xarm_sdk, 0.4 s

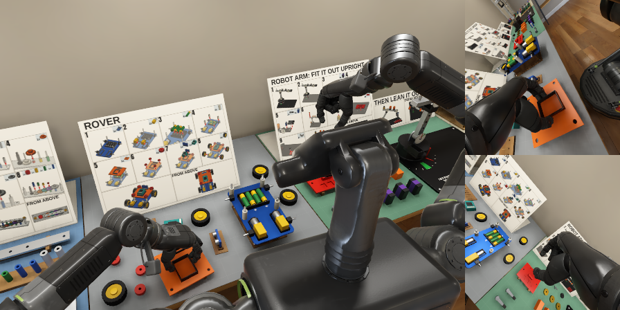R 409 -186 306, 0 0 -100, 92 40 0, 17, tips 15 24 124, 15 69 126, 6 44 74, -10 40 66, -21 40 59. L 309 230 33, 0 0 -100, -25 97 0, 44, tips 15 -16 125, 23 -74 125, 6 -75 126, -10 -40 66, -21 -39 60. Base. Camera -156 249 758, 73 -23 -64, -30 -95 0
right.set_servo_cartesian([408.7, -185.6, 305.9, 180.0, -0.1, 113.4])
right.set_gripper_position(152)
right.move_thumb(15.4, 24.2, 124.1)
right.move_index(15.4, 69.3, 125.7)
right.move_middle(6.5, 43.6, 73.7)
right.move_ring(-9.8, 40.1, 65.8)
right.move_little(-20.9, 39.6, 59.3)
left.set_servo_cartesian([308.7, 230.0, 33.2, 179.8, 0.1, -165.5])
left.set_gripper_position(386)
left.move_thumb(15.0, -15.9, 124.6)
left.move_index(23.3, -74.4, 125.5)
left.move_middle(6.0, -74.6, 125.7)
left.move_ring(-9.7, -40.2, 65.8)
left.move_little(-21.3, -39.2, 59.6)
base.move(0.0, 0.0, 0.0)

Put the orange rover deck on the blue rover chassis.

right.set_servo_cartesian([408.6, -185.5, 305.9, 180.0, -0.1, 113.4])
right.set_gripper_position(159)
right.move_thumb(15.8, 23.8, 124.7)
right.move_index(15.3, 68.4, 125.4)
right.move_middle(6.5, 43.7, 73.8)
right.move_little(-21.0, 39.2, 60.0)
left.set_servo_cartesian([308.6, 230.1, 33.1, 179.8, 0.1, -165.5])
left.set_gripper_position(238)
left.move_thumb(16.1, -35.2, 121.5)
left.move_index(23.4, -67.3, 124.4)
left.move_middle(6.0, -67.3, 123.6)
left.move_ring(-9.7, -40.2, 62.8)
left.move_little(-20.3, -39.2, 56.3)
base.move(0.0, -0.1, 0.0)
